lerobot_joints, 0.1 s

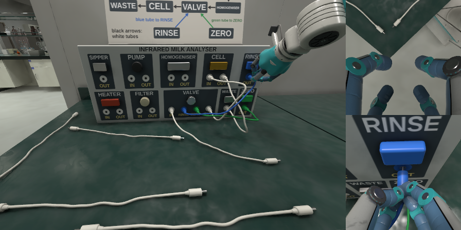R joints 87 67 -99 97 -141 41 40, 647 -332 184, 78 -2 -62, -46 -69 -56, 0, tips 0 -2 121, 5 0 125, 0 8 122, -10 0 123. L joints 93 87 -61 126 -62 98 -26, 331 300 333, 0 0 -100, 0 -100 0, 40, tips 0 27 123, 27 0 123, 0 -27 123, -27 0 123. Torso joints 435. Base. Head -5 26. Camera 169 -7 279, 90 -7 -44, -8 -100 0
{"right_j1.pos": 87.2, "right_j2.pos": 66.9, "right_j3.pos": -99.4, "right_j4.pos": 97.1, "right_j5.pos": -141.3, "right_j6.pos": 41.3, "right_j7.pos": 39.8, "right_grip.pos": 0, "right_thumb_x.pos": 0.0, "right_thumb_y.pos": -1.9, "right_thumb_z.pos": 121.4, "right_index_x.pos": 5.4, "right_index_y.pos": 0.0, "right_index_z.pos": 125.2, "right_middle_x.pos": 0.0, "right_middle_y.pos": 8.2, "right_middle_z.pos": 122.2, "right_ring_x.pos": -10.0, "right_ring_y.pos": 0.0, "right_ring_z.pos": 123.0, "left_j1.pos": 93.0, "left_j2.pos": 86.9, "left_j3.pos": -61.3, "left_j4.pos": 126.3, "left_j5.pos": -62.3, "left_j6.pos": 98.3, "left_j7.pos": -26.5, "left_grip.pos": 32, "left_thumb_x.pos": 0.0, "left_thumb_y.pos": 27.0, "left_thumb_z.pos": 123.0, "left_index_x.pos": 26.5, "left_index_y.pos": 0.0, "left_index_z.pos": 122.8, "left_middle_x.pos": 0.0, "left_middle_y.pos": -26.5, "left_middle_z.pos": 122.8, "left_ring_x.pos": -26.5, "left_ring_y.pos": 0.0, "left_ring_z.pos": 122.8, "t1.pos": 434.7, "forward.pos": 0.0, "left.pos": 0.0, "turn_left.pos": 0.0, "pan.pos": -4.5, "tilt.pos": 25.9}

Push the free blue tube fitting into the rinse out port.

{"right_j1.pos": 87.3, "right_j2.pos": 66.5, "right_j3.pos": -99.4, "right_j4.pos": 96.3, "right_j5.pos": -140.9, "right_j6.pos": 41.0, "right_j7.pos": 39.3, "right_grip.pos": 0, "right_thumb_x.pos": 0.0, "right_thumb_y.pos": 17.9, "right_thumb_z.pos": 106.6, "right_index_x.pos": -30.4, "right_index_y.pos": 0.0, "right_index_z.pos": 94.2, "right_middle_x.pos": 0.0, "right_middle_y.pos": -20.8, "right_middle_z.pos": 98.2, "right_ring_x.pos": 19.9, "right_ring_y.pos": 0.0, "right_ring_z.pos": 98.0, "left_j1.pos": 93.0, "left_j2.pos": 86.9, "left_j3.pos": -61.3, "left_j4.pos": 126.2, "left_j5.pos": -62.4, "left_j6.pos": 98.3, "left_j7.pos": -26.5, "left_grip.pos": 32, "left_thumb_x.pos": 0.0, "left_thumb_y.pos": 27.2, "left_thumb_z.pos": 123.0, "left_index_x.pos": 26.8, "left_index_y.pos": 0.0, "left_index_z.pos": 122.9, "left_middle_x.pos": 0.0, "left_middle_y.pos": -26.8, "left_middle_z.pos": 122.9, "left_ring_x.pos": -26.8, "left_ring_y.pos": 0.0, "left_ring_z.pos": 122.9, "t1.pos": 434.7, "forward.pos": 0.0, "left.pos": 0.0, "turn_left.pos": 0.0, "pan.pos": -4.6, "tilt.pos": 25.8}
